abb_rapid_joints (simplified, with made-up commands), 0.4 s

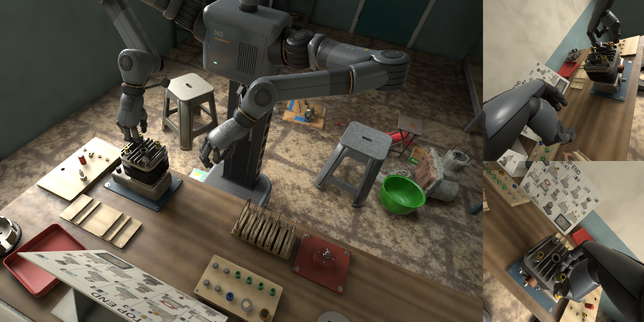R joints 118 74 -124 133 72 -47 76, 502 -140 199, -21 -6 -98, 96 17 -22, 22, tips 17 27 124, 25 66 125, 6 65 125, -13 40 65. L joints 76 90 -76 138 72 -47 40, 505 145 244, 0 0 -100, -83 57 0, 47, tips 17 -15 124, 26 -78 125, 6 -78 125, -13 -40 66. Torso joints 686. Base. Camera 1014 400 832, -65 -24 -72, -43 90 9
T_ROB_R: MoveAbsJ [117.8,74.2,-124.2,132.8,71.6,-47.4,75.6], v10, fine, tool0;
T_ROB_R: g_MoveTo 22.1;
T_ROB_R: Set_thumb [16.7,27.2,123.6];
T_ROB_R: Set_index [25.3,66.3,124.7];
T_ROB_R: Set_middle [5.6,65.3,124.6];
T_ROB_R: Set_ring [-13.1,39.9,65.4];
T_ROB_L: MoveAbsJ [75.6,90.5,-75.9,137.7,71.8,-46.9,40.2], v10, fine, tool0;
T_ROB_L: g_MoveTo 47.2;
T_ROB_L: Set_thumb [16.5,-14.7,123.6];
T_ROB_L: Set_index [26.4,-78.5,124.9];
T_ROB_L: Set_middle [5.6,-78.4,124.8];
T_ROB_L: Set_ring [-13.1,-40.1,66.2];
Set_torso [685.7];
Set_base [0.0,0.0,0.0];

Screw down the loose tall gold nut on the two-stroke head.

T_ROB_R: MoveAbsJ [112.6,77.1,-116.5,126.8,98.0,-38.5,10.3], v80, fine, tool0;
T_ROB_R: g_MoveTo 21.0;
T_ROB_R: Set_thumb [16.9,27.6,123.6];
T_ROB_R: Set_index [24.9,66.0,124.7];
T_ROB_R: Set_middle [5.6,66.2,124.6];
T_ROB_R: Set_ring [-13.3,40.0,65.8];
T_ROB_L: MoveAbsJ [75.6,90.4,-75.9,137.6,71.9,-46.9,40.2], v10, fine, tool0;
T_ROB_L: g_MoveTo 47.4;
T_ROB_L: Set_thumb [16.4,-14.9,123.6];
T_ROB_L: Set_index [26.3,-79.2,125.0];
T_ROB_L: Set_middle [5.6,-78.7,124.8];
T_ROB_L: Set_ring [-13.4,-40.0,65.5];
